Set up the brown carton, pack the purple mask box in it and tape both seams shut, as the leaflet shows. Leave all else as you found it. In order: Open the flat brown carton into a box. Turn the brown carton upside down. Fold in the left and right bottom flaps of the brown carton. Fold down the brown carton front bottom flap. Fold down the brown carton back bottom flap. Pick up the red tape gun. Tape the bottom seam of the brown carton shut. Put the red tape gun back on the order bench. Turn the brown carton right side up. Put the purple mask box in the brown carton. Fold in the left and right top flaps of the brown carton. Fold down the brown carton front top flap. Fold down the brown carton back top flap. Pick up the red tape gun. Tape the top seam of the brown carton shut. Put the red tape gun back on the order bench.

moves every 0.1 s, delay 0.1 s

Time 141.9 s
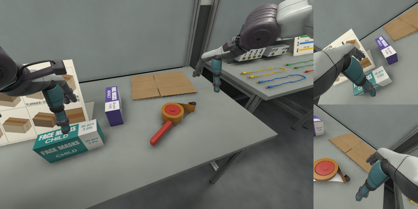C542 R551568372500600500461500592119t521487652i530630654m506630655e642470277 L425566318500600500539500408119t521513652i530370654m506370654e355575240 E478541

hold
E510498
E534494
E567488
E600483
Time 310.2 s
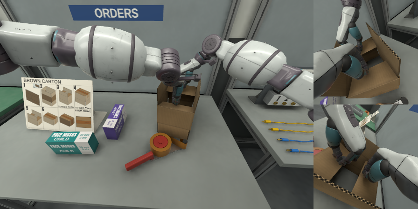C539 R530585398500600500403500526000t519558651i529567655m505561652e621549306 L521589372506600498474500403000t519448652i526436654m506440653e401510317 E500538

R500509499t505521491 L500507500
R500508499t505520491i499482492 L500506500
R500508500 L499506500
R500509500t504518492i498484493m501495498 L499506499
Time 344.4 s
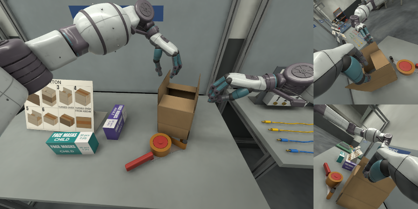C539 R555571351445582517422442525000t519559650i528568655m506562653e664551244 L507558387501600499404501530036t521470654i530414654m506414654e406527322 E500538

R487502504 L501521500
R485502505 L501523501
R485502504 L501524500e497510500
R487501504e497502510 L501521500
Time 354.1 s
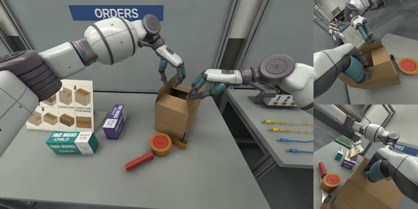C539 R539571355454587516418451530000t519559650i527568655m506561653e659551258 L512568386500600500405500531028t527462652i530414654m506413654e409533323 E500538

R516501493499501499500 L500476499t499501500e503486500
R513502498499502498500 L501478500500499500500t497506501i500499500m500499500
R511502501499502498500 L502485500500493500500t495512501i500496500m500496500
R512503501499502498500 L503496500499487500500t495515501i500492500m500492500
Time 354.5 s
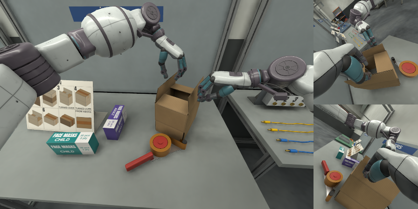C539 R545572354456588516418453531000t519559650i527568655m506561653e661550253 L513559387500600500404500529031t525465652i530413654m506413654e410529324 E500538

R512501501499503498500 L504499500500484500500t497515501i500490500m500490500e487493496
R511501501499503497500 L505499500500484500500t499513500i500489500m500489500
R511501501499502497500 L506499499500484499500t500512500i500489500m500489500
R512501501499502498500 L505498499501484499500t500511500i500489500m500489500
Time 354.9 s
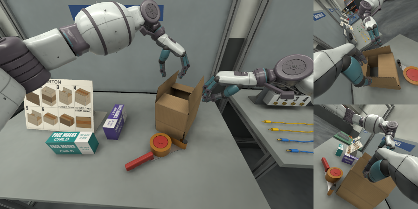C539 R550572354459589517418455535000t519559650i527568655m506561653e663548249 L514558386500600499400500509057t521481653i530403654m506403654e406526322 E500538

R512502502499502498500 L504500500501483500500t500508500i500493500m500493500
R511502502499502498500 L505499500500483500500e490487495
R511501502499502498500e502494495 L505499500500484499500
R512502501499502498500 L505499499500484499500e491489495
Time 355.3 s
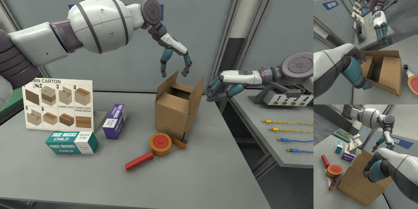C539 R555572354462591517417458538000t519559650i527568655m506561653e663547247 L517557386500600499401500484078t521491653i530393654m506392654e402521319 E500538

R512500501499503498500 L505496499501484499500
R512504500499502497500 L505503499500484500500
R512501501499502497500 L505499500501484500500
R512501501499502498500 L505498500501484500500
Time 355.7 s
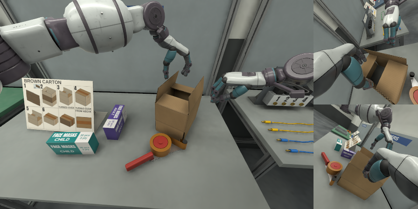C539 R561574355466592517417462541000t519559650i527568655m506562653e664546245 L519558386501600499409500459079t521492653i530392654m506392654e399518318 E500538

R511501501499502498500 L505498500501484499500e500482496
R511501501499502498500 L505498499500483499500
R511501501499503498500 L505499499500483500500
R512500502499503498500 L505498500501484500500
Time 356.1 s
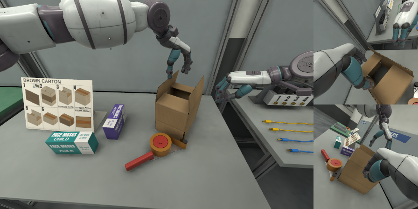C539 R566573355469594516418465545000t519559650i527568655m506562653e665545243 L521556385501600500422501437079t521492653i530392654m506392654e399510316 E500538

R512502501499502498500e501494496 L506499500501484500500
R512502501499502498500 L506499499500484500500
R512501501500502497500 L505499499500484500500
R511502501499502498500 L504500500500485500500
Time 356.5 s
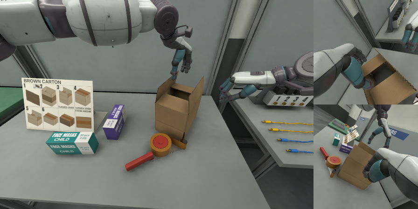C539 R571575356472595516418468548000t519559650i527568655m506562653e665544241 L523556385501600500439501421079t521492653i530392654m506392654e402504316 E500538

R507501501499502499500 L503500500501490500500
hold
hold
hold
